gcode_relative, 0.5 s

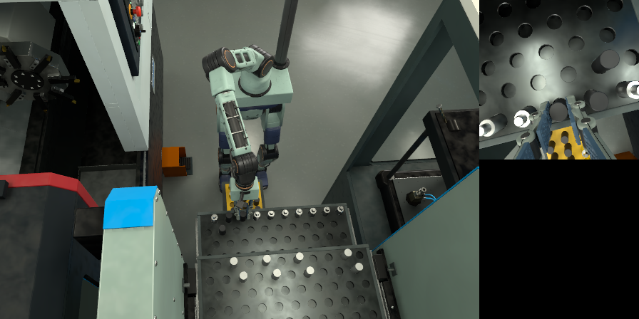R 643 -140 313, 26 -2 -97, -5 -100 0, 24. Base. Camera 1144 -276 1723, -46 10 -88, 13 99 4

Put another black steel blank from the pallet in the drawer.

G91 G1 X0.0 Y0.0 Z-1.0 A0.0 B0.0 C0.0 S38.9
